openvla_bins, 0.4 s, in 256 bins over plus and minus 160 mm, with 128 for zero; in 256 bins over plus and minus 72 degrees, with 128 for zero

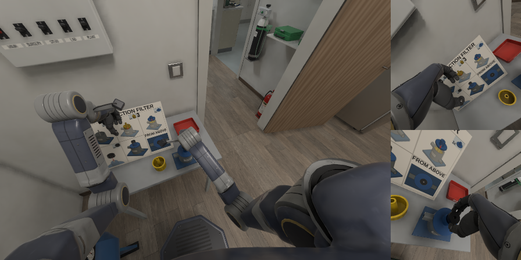R -55 78 711, 1 63 77, -18 -76 62, 28, tips 15 25 124, 24 69 126, 6 68 125, -10 40 59, -21 39 54. L -315 -11 542, 0 63 78, 25 75 -61, 44, tips 15 -17 124, 24 -76 125, 7 -76 125, -10 -40 66, -21 -39 60. Base. Camera 750, 0 -63 -78

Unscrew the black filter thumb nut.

128 128 128 128 78 67 35 128 128 128 128 128 128 128 128 128 128 129 127 128 129 127 128 128 128 128 128 128 118 128 128 128 128 128 128 128 128 128 128 128 128 128 128 128 128 128 128
